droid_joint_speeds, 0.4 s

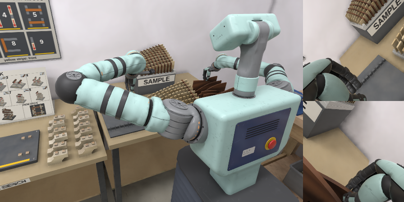R joints 70 72 -61 83 83 -62 54, 638 -366 107, 4 0 -100, 100 -5 4, 2, tips 12 32 105, 18 46 106, 4 47 106. L joints 97 90 -74 131 98 -84 93, 461 241 221, 1 0 -100, -100 0 -1, 12, tips 13 -27 105, 18 -51 105, 3 -52 105. Torso joints 231. Base. Camera -317 493 658, 77 -36 -52, -40 -91 4

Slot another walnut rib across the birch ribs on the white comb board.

[0.01, 0.01, 0.00, 0.01, 0.02, -0.02, 0.00, 0.99, 0.000, 0.000, 0.000, 0.001, -0.003, -0.001, -0.001, -0.003, -0.002, 0.00, 0.00, 0.00, 0.00, 0.00, 0.00, 0.00, 0.85, 0.000, 0.000, 0.000, 0.000, 0.000, 0.000, 0.000, 0.000, 0.000, 0.000, 0.000, 0.000, 0.000]
